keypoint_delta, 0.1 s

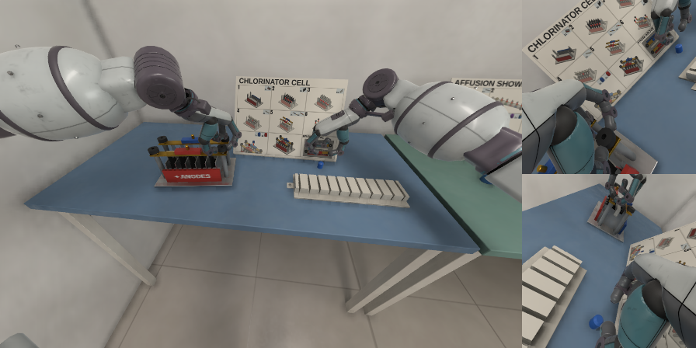R 227 360 530, 0 100 0, -99 0 17, 19, tips 25 31 133, 25 86 135, 9 54 93. L -124 302 466, 0 100 -1, -45 -1 -89, 6, tips 12 -39 133, 39 -74 134, 9 -56 87. Camera 416, 0 65 76, 100 0 0

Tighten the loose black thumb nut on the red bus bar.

R500500500t500500500i500500500m500500500 L500501501498500496502500504t496501500i504497500m500500500
